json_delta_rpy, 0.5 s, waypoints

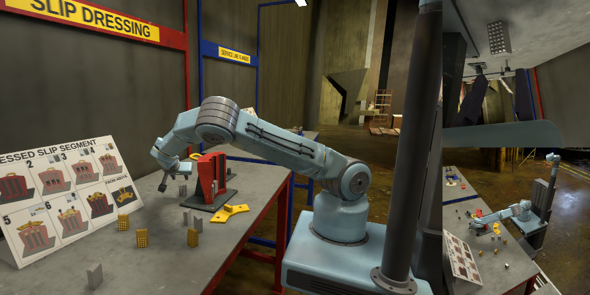R 669 -32 94, 27 -64 -72, 92 38 0, 40. Base. Camera 66 818 440, 41 -88 -22, -91 -42 0

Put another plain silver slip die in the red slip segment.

{"arm": {"position": {"x": -3.3, "y": -15.4, "z": -51.7}, "rotation": {"roll": 0.0, "pitch": 0.1, "yaw": 0.5}}, "base": {"forward": 0.0, "left": 0.1, "turn_left": 0.0}}
